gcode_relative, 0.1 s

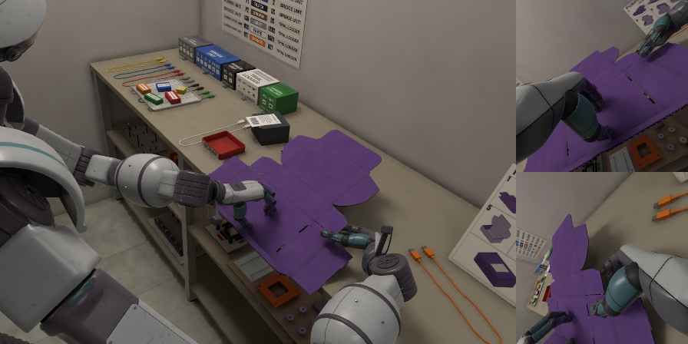R 789 -204 903, -20 95 -24, 92 10 -39, 69, tips 22 14 154, 30 103 154, 6 103 155. L 667 -17 877, 40 -1 -92, -92 6 -40, 50, tips 22 -22 154, 30 -93 155, 6 -93 155. Base. Camera 68 -759 1697, 51 65 -57, 81 -58 6

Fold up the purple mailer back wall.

T1 G91 G1 X0.7 Y18.6 Z0.5 A0.0 B0.0 C0.0 S69.1
T2 G91 G1 X0.0 Y0.0 Z0.0 A0.0 B0.0 C0.0 S50.4
